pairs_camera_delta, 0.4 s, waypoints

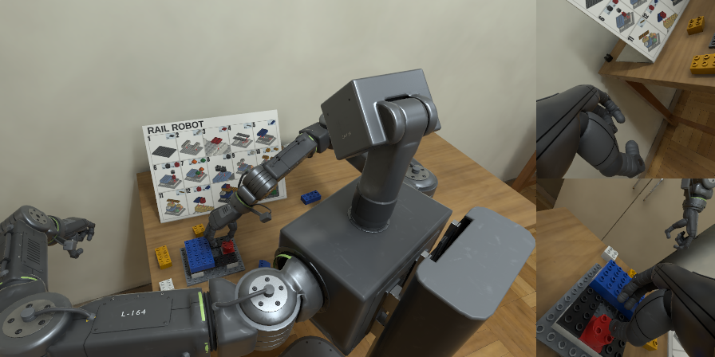R -127 167 904, -12 77 63, -93 14 -35, 23, tips 13 23 103, 20 59 105, 5 58 105, -8 34 55, -18 32 50. L -461 172 838, -4 76 64, -15 63 -76, 16, tips 14 -20 91, 14 -59 92, 5 -37 63, -8 -34 55, -18 -33 50. Base. Camera 789, 4 -76 -64

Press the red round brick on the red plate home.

R: position x=-1 y=+9 z=+5 rotation rx=-1.0 ry=+0.1 rz=-0.1 grip=+4 thumb thumb_x=-1 thumb_y=-3 thumb_z=+1 index index_x=+0 index_y=+0 index_z=+1 middle middle_x=+0 middle_y=+2 middle_z=+1 ring ring_x=-1 ring_y=+0 ring_z=+0 little little_x=+0 little_y=+1 little_z=+0 | L: position x=+0 y=+0 z=+0 rotation rx=+0.1 ry=+0.0 rz=+0.1 thumb thumb_x=+0 thumb_y=+0 thumb_z=+1 index index_x=+0 index_y=+1 index_z=+0 middle middle_x=+0 middle_y=+0 middle_z=+0 ring ring_x=+0 ring_y=+0 ring_z=+0 little little_x=+0 little_y=+0 little_z=+0 | base forward=+0 left=+0 turn_left=+0.0
